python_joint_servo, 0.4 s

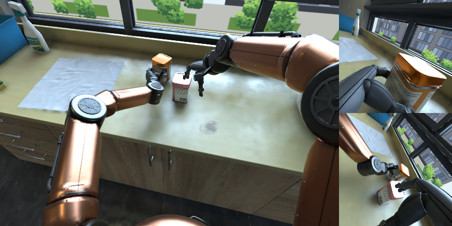R joints -23 40 -4 84 4 29 -26, 569 48 1044, -3 7 -100, 76 64 2, 81, tips 12 -10 103, 20 90 104, 5 89 105, -8 34 55. L joints 28 77 43 67 14 -46 8, 781 232 912, 87 -34 -35, -37 -93 0, 68, tips 11 1 104, 20 -80 105, 5 -80 105, -8 -35 48. Torso joints 96. Camera 57 18 1482, 63 15 -76, 22 -97 0
right.servo_j([-0.395, 0.694, -0.068, 1.463, 0.065, 0.507, -0.455])
right.gripper.move(0.081)
right.move_thumb(0.012, -0.010, 0.103)
right.move_index(0.020, 0.090, 0.104)
right.move_middle(0.005, 0.089, 0.105)
right.move_ring(-0.008, 0.034, 0.055)
left.servo_j([0.495, 1.337, 0.746, 1.168, 0.246, -0.806, 0.133])
left.gripper.move(0.068)
left.move_thumb(0.011, 0.001, 0.104)
left.move_index(0.020, -0.080, 0.105)
left.move_middle(0.005, -0.080, 0.105)
left.move_ring(-0.008, -0.035, 0.048)
torso.move(0.096)

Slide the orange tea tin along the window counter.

right.servo_j([-0.396, 0.693, -0.068, 1.464, 0.065, 0.506, -0.455])
right.move_index(0.020, 0.089, 0.104)
right.move_middle(0.005, 0.090, 0.105)
left.servo_j([0.618, 1.236, 0.756, 1.424, 0.159, -0.857, 0.213])
left.gripper.move(0.053)
left.move_thumb(0.015, -0.023, 0.104)
left.move_index(0.019, -0.067, 0.106)
left.move_middle(0.005, -0.068, 0.105)
left.move_ring(-0.008, -0.036, 0.047)
